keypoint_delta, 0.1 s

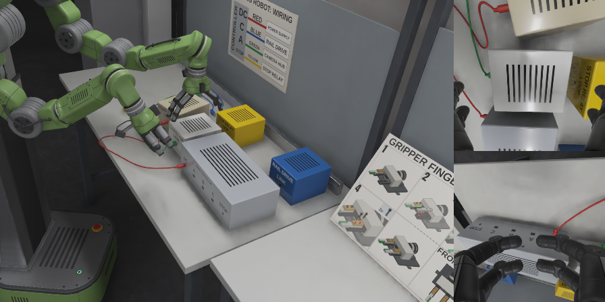R -141 766 1079, 49 87 -1, -48 28 84, 17, tips 18 -16 131, 18 16 131, -18 16 131, -18 -17 131. L -58 778 1328, 0 100 0, 85 0 52, 126, tips 18 93 134, 18 -93 135, -18 -92 134, -18 91 135. Base. Camera 1726, 4 57 82, 100 -7 0

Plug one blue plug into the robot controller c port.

R500500500502499496498501504t500500500i500500500m500500500r500500500 L500524500499500502501499500t500500499i500500499m500500500r500501499 B500500500
